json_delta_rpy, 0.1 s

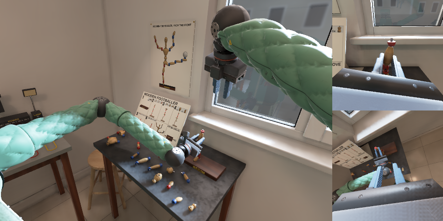R 726 -176 475, 39 16 -91, -8 -97 -21, 29. L 881 -29 157, 100 3 1, 3 -97 -23, 22. Camera 216 -413 630, 66 63 -39, 70 -72 2

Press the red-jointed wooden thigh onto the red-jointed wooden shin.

{"left": {"grip": 0.00}}
